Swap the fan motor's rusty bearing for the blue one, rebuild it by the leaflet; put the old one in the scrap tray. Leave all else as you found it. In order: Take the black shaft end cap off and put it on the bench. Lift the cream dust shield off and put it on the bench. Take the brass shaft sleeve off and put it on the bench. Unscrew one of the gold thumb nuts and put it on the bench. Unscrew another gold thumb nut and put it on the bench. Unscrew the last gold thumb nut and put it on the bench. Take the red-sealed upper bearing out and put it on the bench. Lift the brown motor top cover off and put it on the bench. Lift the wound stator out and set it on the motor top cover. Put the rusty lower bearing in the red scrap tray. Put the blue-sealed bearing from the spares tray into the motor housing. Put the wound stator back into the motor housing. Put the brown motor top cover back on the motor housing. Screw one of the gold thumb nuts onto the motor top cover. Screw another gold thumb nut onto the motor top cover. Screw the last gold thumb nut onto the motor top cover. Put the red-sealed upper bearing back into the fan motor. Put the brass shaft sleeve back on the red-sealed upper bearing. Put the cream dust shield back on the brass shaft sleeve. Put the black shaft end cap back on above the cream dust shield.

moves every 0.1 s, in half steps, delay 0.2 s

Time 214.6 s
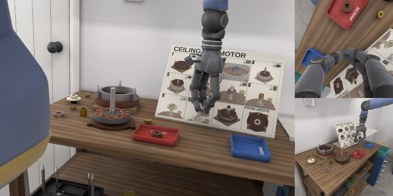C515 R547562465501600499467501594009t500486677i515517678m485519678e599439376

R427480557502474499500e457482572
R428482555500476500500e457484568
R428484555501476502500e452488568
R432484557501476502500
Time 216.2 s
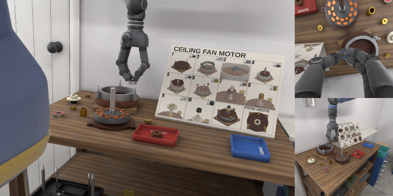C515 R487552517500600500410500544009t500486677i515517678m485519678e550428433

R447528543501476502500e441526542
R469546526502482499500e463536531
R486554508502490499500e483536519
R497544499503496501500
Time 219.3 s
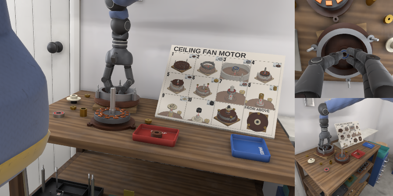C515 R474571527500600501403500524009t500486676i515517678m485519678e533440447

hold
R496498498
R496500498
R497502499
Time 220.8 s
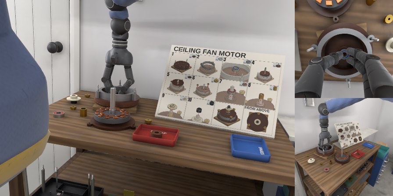C515 R474571527500600501403500524009t500486676i515517678m485519678e533440447

hold
R501500497
hold
R500498500
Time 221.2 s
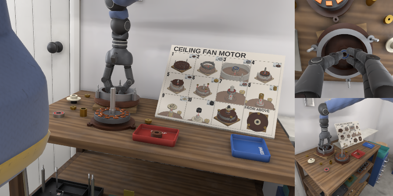C515 R474571527500600501403500524009t500486676i515517678m485519678e534440447

R499498503
R497500502
R496500500
R495500499
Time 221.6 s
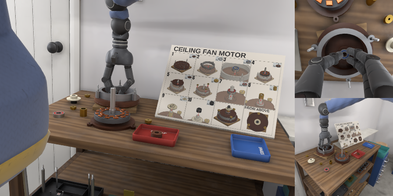C515 R474571528500600501403500524009t500486676i515517678m485519678e533440447

R493500497
R494498494
R496498493
R500498496
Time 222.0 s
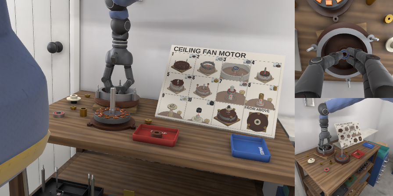C515 R474571528500600501403500524009t500486677i515516678m485519678e533440447

R502498496
R503498498
R501500502
R500500504
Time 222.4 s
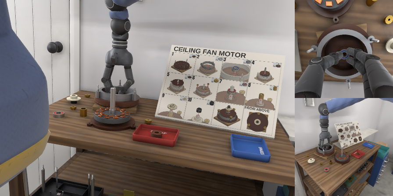C515 R474571527500600501403500524009t500486677i515517678m485519678e534440446

R499500503
R498498501
R497498499
hold
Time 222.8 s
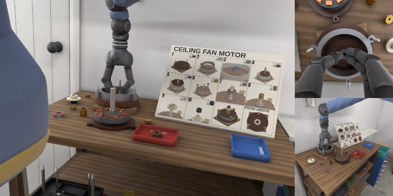C515 R474572527500600500403500524009t500486676i515517678m485519678e534441447

hold
Rt500507497i500493498m500493498
Rt500499499i500500499m500499499
Rt500489500i500507500m500505500
Rt500486500i500510500m500507500
Rt500487500i500510500m500507500
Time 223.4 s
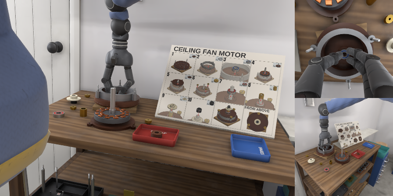C515 R474572527500600500403500524012t500484676i515518678m485519678e534441447

Rt500494500i500505500
hold
hold
R496486498
R497464499
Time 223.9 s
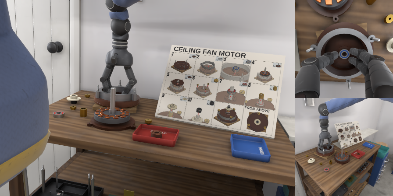C515 R474572527500600501403500524032t500472676i515526678m485526678e534441447

R498444497t500501500i500499500m500499500
R498432492t500504499i500497499m500497499
R499434475t500501500i500499500m500499500e510464485
R500452449t500504499i500497499m500497499e523466477
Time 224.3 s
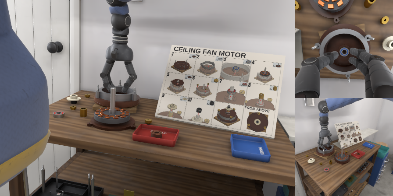C515 R474564527500600501403500524031t500472676i515526678m485526678e535435445

R501466427t500500501i500500501m500500501
R503468412t500504499i500497499m500497499
R503466407t500498501i500501501m500501501
R504468405t500499500i500500501m500500501e545476459
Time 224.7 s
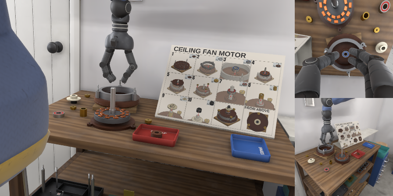C515 R474554515500600501403500524027t500475676i515524678m485524678e544427437

R504472405t500498501i500501501m500501501e542480461
R502482406e543488463
R503492412e539496468
R502500425e531502474
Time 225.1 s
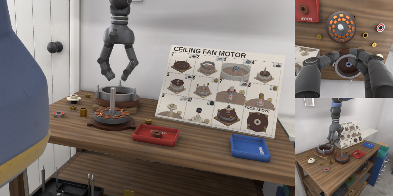C515 R476548497500600502403500524027t500475676i515524679m485524678e552423429

R501504443
R500502465
R497498483
R496498493
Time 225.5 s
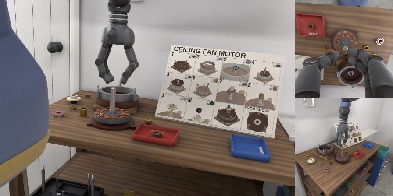C515 R477548480500600501403500524028t500474677i515524678m485524678e560422422

hold
hold
hold
hold
hold
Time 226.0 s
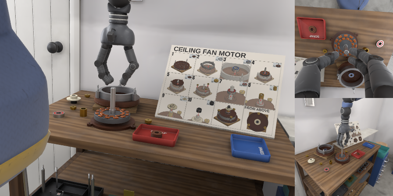C515 R477548478500600501403500524028t500474677i515524678m485524678e560422422

hold
R494522501
R491546501
R493550500
R497538499e496522512
R498524497e497512507
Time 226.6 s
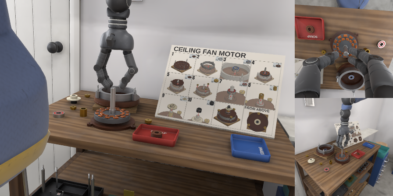C515 R476553479500600500403500524028t500474677i515524678m485524678e560426425

R497510499e502514503
R497504499
hold
hold
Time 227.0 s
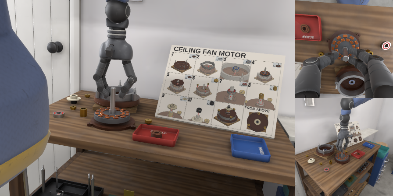C515 R476560479500600500403500524028t500474677i515524678m485524678e559429426

Rt500504500i500495500m500495500
Rt500505500i500494500m500494500
Rt500505500i500494500m500494500
Rt500505500i500494500m500494500
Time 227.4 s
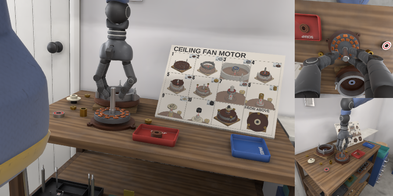C515 R476560479500600501403500524022t500477677i515521679m485521678e559429426

Rt500505500i500494500m500494500
Rt500505500i500494500m500494500
Rt500505500i500499500m500494500
Rt500505500i500500499m500494500
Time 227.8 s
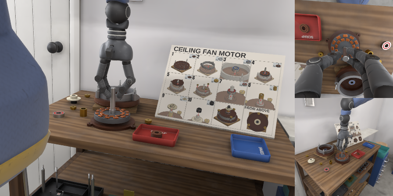C515 R476560479500600501403500524009t500483677i515515679m485514679e559429426

R499500498t500505500i500500499m500499499
Rt500503498i500494498m500496498
Rt500509495i500488496m500491496
R496498498t500516492i500484494m500485494
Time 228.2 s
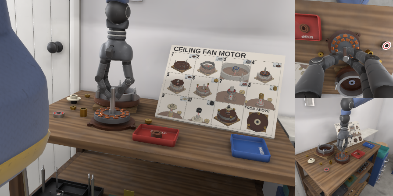C515 R476560479500600501403500524004t500487677i515516678m485512678e559430426

hold
Rt500512495i500489496m500491496
Rt500512494m500494497
hold
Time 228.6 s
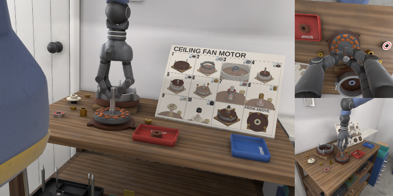C515 R476561479500600501403500524000t500488676i515513678m485505676e559430427

Rt500513494i500487495m500493497
Rt500515493
Rt500516492i500485494m500491496
Rt500517492
Ri500484494
R496494498m500491496
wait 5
R497494499
R497492499
hold
hold
R498468497
R498444501
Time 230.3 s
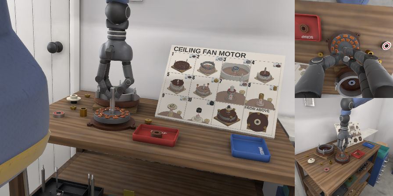C515 R476560479500600500403500524000t500488676i515513678m485503676e559430427

R495426524t500516492i500482492m500491496
R496414549e477456497
R495416573e466460509
R494430587e457470518
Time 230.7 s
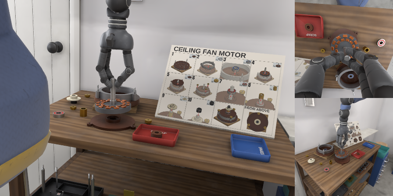C515 R476550482500600500403500524000t500490675i515513679m485503676e559425425

R493450597e450484530
R493466602e444496538
R494478604e440502543
R494486604e437510547
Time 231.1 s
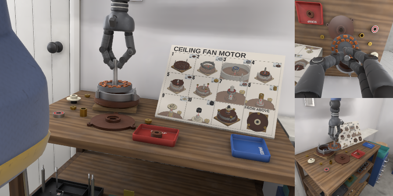C515 R475537505500600499403500524000t500490675i515513679m485503676e547418431

R494492592e442516544
R496500572e452518536
R497504541e470520525
R498508513e489516513
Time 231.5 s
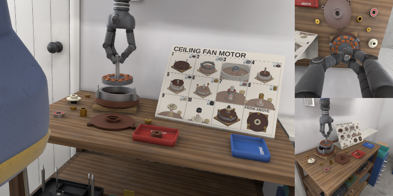C515 R474537524500600499403500524000t500490675i515513679m485502676e537419438

R499502498e497508507
Re498506504
hold
hold
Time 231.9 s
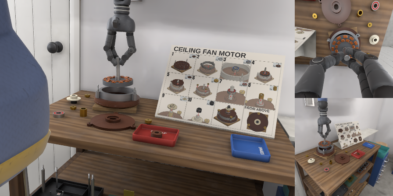C515 R474540528500600500403500524000t500490675i515513679m485503676e533421441

hold
hold
hold
hold
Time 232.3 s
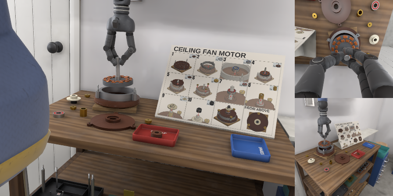C515 R474540528500600500403500524000t500490675i515513679m485502676e533421441

hold
R498492497
hold
hold
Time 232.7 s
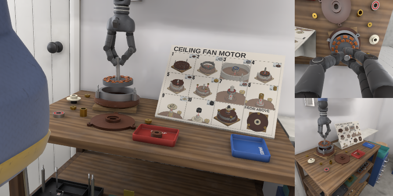C515 R474540528500600500403500524000t500490675i515513679m485503676e533421441

hold
R499492498498500501500
R502496499494500506500
R504500500492498510500
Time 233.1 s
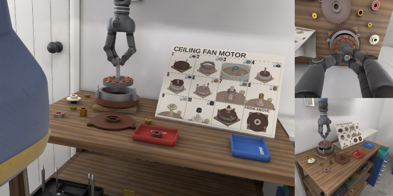C515 R474540528500600500403500524000t500490675i515513679m485502676e534422441

R504502500
R499502498498500504500
R496500498
R496500498
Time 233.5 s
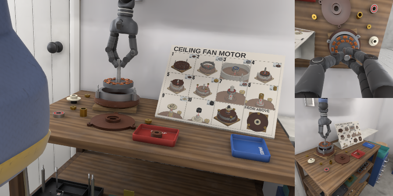C515 R475542528495600496403496523000t500490675i515513679m485502676e535424441

R497500499
R499502498
R499502498
R497502499
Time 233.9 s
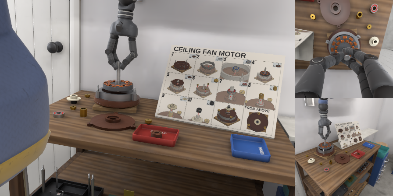C515 R475544528495600495403496523000t500490675i515513679m485502676e535426442

R496500498
R496500498
R497502499
R499502498
